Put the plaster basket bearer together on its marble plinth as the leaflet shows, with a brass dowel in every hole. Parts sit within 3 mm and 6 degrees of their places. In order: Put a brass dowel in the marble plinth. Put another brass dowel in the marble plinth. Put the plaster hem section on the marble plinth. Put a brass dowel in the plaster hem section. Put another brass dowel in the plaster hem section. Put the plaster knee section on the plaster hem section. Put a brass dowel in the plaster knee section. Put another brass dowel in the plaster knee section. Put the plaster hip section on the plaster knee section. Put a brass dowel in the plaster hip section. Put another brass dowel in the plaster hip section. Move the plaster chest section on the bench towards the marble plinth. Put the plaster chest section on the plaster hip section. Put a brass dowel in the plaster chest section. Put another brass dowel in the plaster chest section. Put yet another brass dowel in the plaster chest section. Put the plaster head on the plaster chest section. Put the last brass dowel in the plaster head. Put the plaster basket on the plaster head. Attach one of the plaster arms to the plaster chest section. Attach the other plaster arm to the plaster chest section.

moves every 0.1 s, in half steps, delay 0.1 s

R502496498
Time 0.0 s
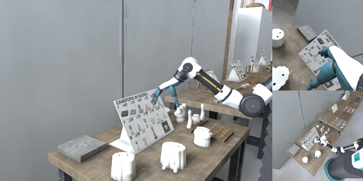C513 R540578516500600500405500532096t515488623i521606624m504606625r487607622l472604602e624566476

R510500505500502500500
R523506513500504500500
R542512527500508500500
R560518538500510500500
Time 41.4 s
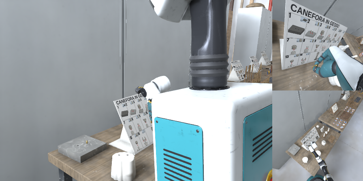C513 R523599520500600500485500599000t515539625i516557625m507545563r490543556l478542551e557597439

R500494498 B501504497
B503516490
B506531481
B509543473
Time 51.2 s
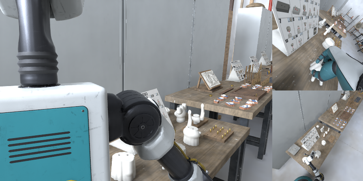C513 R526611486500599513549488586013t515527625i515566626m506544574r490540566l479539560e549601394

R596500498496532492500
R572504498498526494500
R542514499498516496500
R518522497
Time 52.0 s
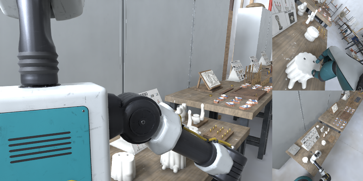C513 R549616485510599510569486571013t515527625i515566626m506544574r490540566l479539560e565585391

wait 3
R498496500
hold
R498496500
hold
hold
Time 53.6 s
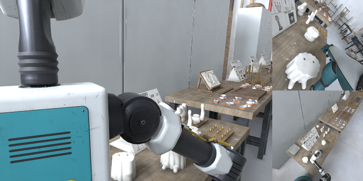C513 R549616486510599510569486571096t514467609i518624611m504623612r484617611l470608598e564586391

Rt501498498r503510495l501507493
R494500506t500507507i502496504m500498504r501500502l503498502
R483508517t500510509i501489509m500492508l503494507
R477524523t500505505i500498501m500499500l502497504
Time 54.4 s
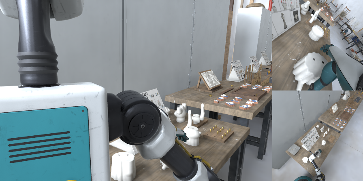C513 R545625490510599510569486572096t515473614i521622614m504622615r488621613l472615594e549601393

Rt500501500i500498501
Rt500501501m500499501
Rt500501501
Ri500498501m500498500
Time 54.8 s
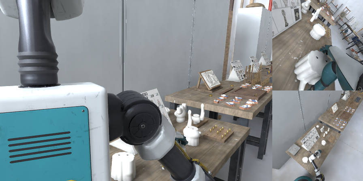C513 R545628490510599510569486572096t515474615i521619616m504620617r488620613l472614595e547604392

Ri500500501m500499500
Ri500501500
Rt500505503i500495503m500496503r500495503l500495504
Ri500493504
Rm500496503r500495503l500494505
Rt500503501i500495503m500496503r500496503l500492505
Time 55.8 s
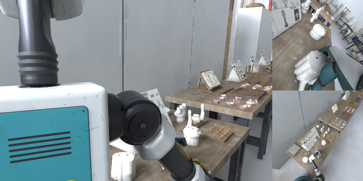C513 R545628490510599510569486571096t515481619i521615619m504611623r488612619l472602603e547603392

Rt500505503m500499500r500494502
Rt500506503m500500499r500499500
hold
Rt500506502
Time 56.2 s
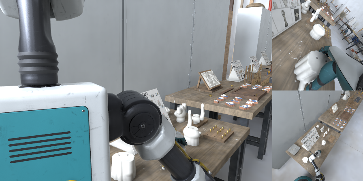C513 R545628490510599510568486572096t515485622i521615619m504611624r488609621l472606601e547603392

Rt500505502
hold
hold
Rt500504500
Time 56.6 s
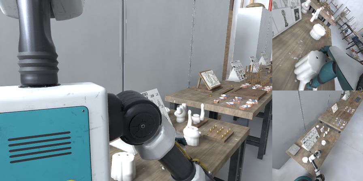C513 R545628490510599510569486572096t515491624i521615619m504611623r488610620l472606601e547603392

Rt499500500
Rt500499500
Rt500497499
Rt500501500
Rt500506500
Rt500499500
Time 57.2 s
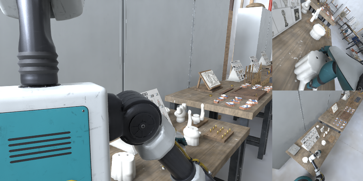C513 R545628490510599510569486572096t515495624i521615619m504611623r488610620l472606601e547603392

hold
Rt500495499
Rt500499500
Rt500501500
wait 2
Rt500499500
hold
Rt500497499i500499500m500498500l500499501
Rt500508501i500495502m500495501r500498501
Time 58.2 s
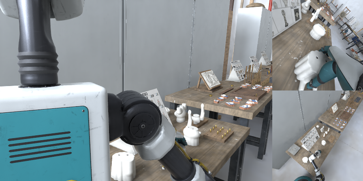C513 R545628490510599510569486571096t515490624i521615619m504611623r488610620l472606601e547603392

Rt500520503i499489504m500492502r500496501
Rt501528503i499486505m500490502r500495501l500499501
Rt501522501
Rt501524501i500484505m500486502
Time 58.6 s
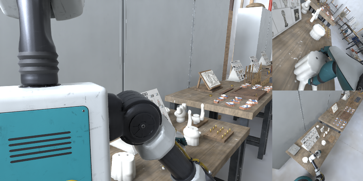C513 R545628491510599510568486572093t515501626i521609621m504609624r488608621l472605602e547603392

Rl500498501
hold
R496500496500500500500t500525501i499486504m500488502r500493502l500498501
Rl499501500
hold
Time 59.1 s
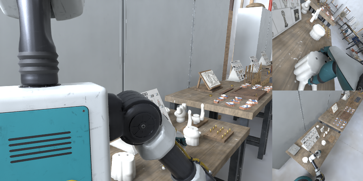C513 R545628491510599510568486572092t515501626i521608622m504607624r487606621l473600604e547603392

hold
hold
Rr501495501l500502499
hold
hold
Rr501494502l500499501
hold
hold
Rr501495501l500502499
hold
hold
Rl500499501
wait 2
R496482496t499525501r502494502l500501499
R490462497500498500500
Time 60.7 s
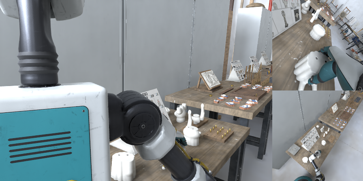C513 R545628491510599510568486572092t515501626i521608622m504608625r487606621l472602603e547603392

R474446502500490500500
R455438507500480500500t499527501i500490503m501490501r501497501l500503498
R435434510500470500500
R421434513500464502500
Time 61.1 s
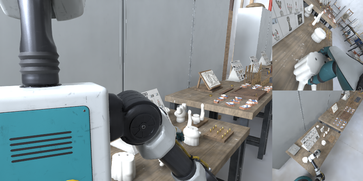C513 R542622491508599510565487575091t515500626i521606623m504606625r487605622l472603602e547602395

R415436513500462500500
R415440511500462500500
R415442509500464500500
R415442509502464500500
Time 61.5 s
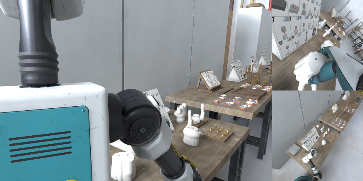C513 R524610494505599511542488590092t515500626i521607623m504607625r488606622l472606601e537605401

R411446507502464500500
R410448505500464502500
R408458502498464502500
R406466502500466502500
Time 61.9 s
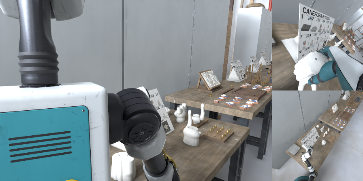C513 R506601496501599512518488598092t515500626i521607623m504607625r488606622l472606601e521608409

R404480504498466502500
R401488508498464504500
R405498512498466504500
R405502516498466502500
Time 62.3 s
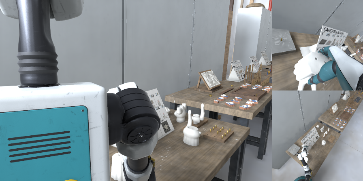C513 R487598497497600509493490599092t515500626i522607623m504607625r488606622l472606601e503608414

R408504524500466500500
R410504533500464500500
R413504541502464500500
R417502547504466500500
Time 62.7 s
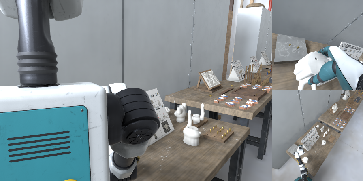C513 R468601503495600507468492595092t515500626i522607623m504607625r488606622l472606601e488604417

R421502551508466500500
R427502552508468500500
R439506544508472500500t500527501i498490503m499490501r502496501
R452510535508480502500
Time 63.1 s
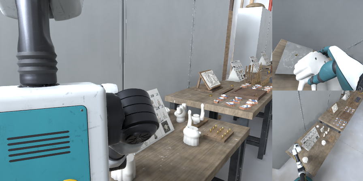C513 R451603513493599508446490584092t515501626i522607623m504607625r488606622l472606601e480597422

R473518518506488502500
R490520507
R500512500
hold
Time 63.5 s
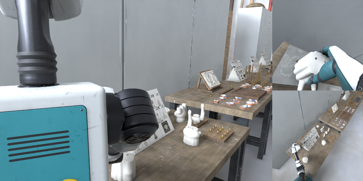C513 R444609519491599510438487577092t516501626i521608622m504607625r488606622l472606601e478594424

R500490496
hold
R498490496502500500500
R490490497
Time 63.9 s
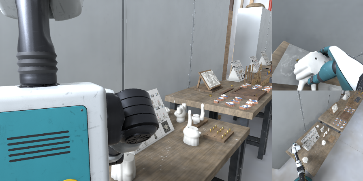C513 R444610519491599510438487577092t516501626i521608622m504607625r488606622l472606601e478595424

R476490497500500498500
R460492496500500496500
R450494495t498527501i500489503m501490501
R454496495500500496500
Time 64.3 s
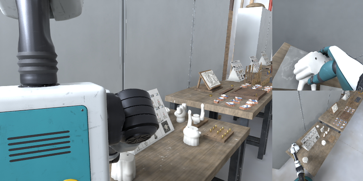C513 R439610519493599510438488577092t516501626i521608623m503607625r488606622l472606601e475593424

R462498496
R474496496
hold
hold
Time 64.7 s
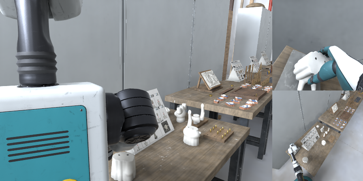C513 R432612519494599509438489577092t515501626i521608623m504607625r488606622l472606601e469591423

R500490496
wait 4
R500488494
hold
hold
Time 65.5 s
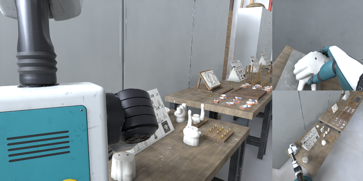C513 R432612518494599510438489577092t515501626i521608623m504607625r488606622l472606601e469591423

R498490498
hold
hold
R500494498
R498498498i499490503r501495501
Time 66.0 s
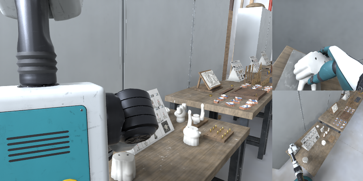C513 R432612518494599509438489577092t515501626i521608623m504607625r488606622l472606601e469591423

R498502498
R498502498
R500500496
R500500496
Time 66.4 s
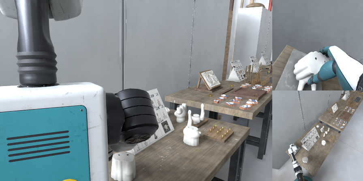C513 R432614519494599509438489577092t515501626i521608622m504607625r488606622l472606601e469592422

R500500498
R500500498500500502500
R500498498
R500500498
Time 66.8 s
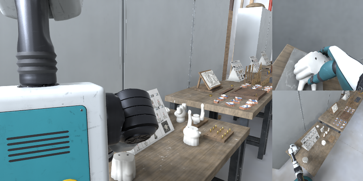C513 R432616519493599509438489577092t515501626i521608622m504607625r488606622l472606601e469592422

R498500496
R498502496
R498504496
hold
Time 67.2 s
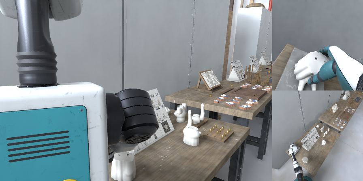C513 R432618519493599509438488577092t515501626i521608622m504607625r488606622l472606601e470593422

R498492498
hold
hold
hold
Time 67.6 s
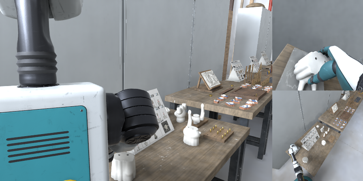C513 R432618519493599509438489578092t515501626i521608622m504607625r488606622l472606601e470592422

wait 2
R498490496t499523501i499492503m500491501r501496501
R498496496t499510501i500497501m500496500r500498500
R498494498t500499500i500500499m500501500r500501500l500501500
Rt500497499i500502498m500503498r500503499l500503498
R500492498t500496499i500505497m500505497r501504498l500505497
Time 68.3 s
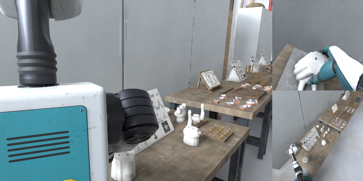C513 R432618519493599509438488577095t515499626i521609622m504608625r487607622l472607601e470593422

R500490496t500485494i500514491m500513491r500512492l500508493
R500474496t500478490i500510494m500510493l500508494
R500454498i500504498m500506496l500504497
R500442498t503489495i500499501r500503498l500503497
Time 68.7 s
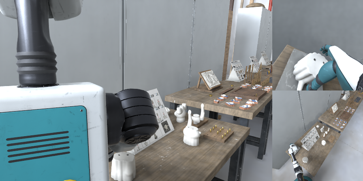C513 R432614519493599509438488577096t515482619i521621615m504620617r487618615l472613596e469592422

R504442494500502500500t504495498l500503498
R517460485498506498500
R533474478498512498500
R554490463496520498500t496500499
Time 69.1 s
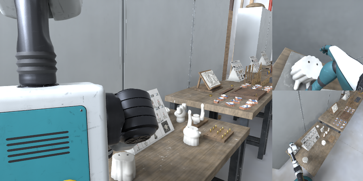C513 R434605517494599509440489579096t519474616i521619616m504620617r487620614l472616593e469590424

R571494448496524498500t496500499
R584492435496528498500
R591488427496532498500
R587486425498532498500
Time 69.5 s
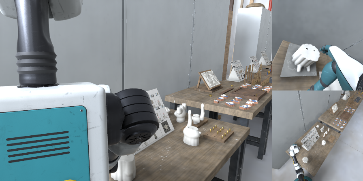C513 R447604509496600508453491588096t515474615i521619616m504620617r487620614l472616593e474599418

R581488427498530498500
R564490440498524498500
R547492453498518500500
R526494472498510500500
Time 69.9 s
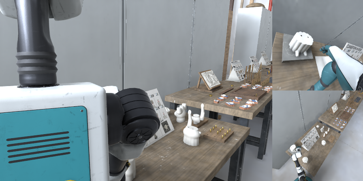C513 R465602494498600508473491596096t515474615i521619616m504620617r487620614l472616593e480608409

hold
R500496498
hold
hold
